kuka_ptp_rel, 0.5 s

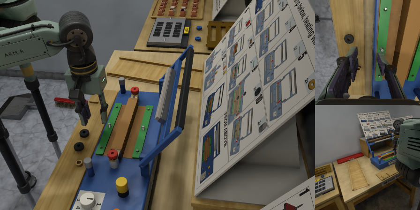R joints 103 101 -74 125 108 -96 -65, 519 -234 107, 0 0 -100, 100 -1 0, 39. Torso joints 607. Base. Camera 793 -822 660, -13 76 -64, 99 14 -4

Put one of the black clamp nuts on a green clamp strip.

PTP_REL {A1 6.32, A2 -1.33, A3 1.84, A4 7.95, A5 0.99, A6 0.30, A7 1.61}
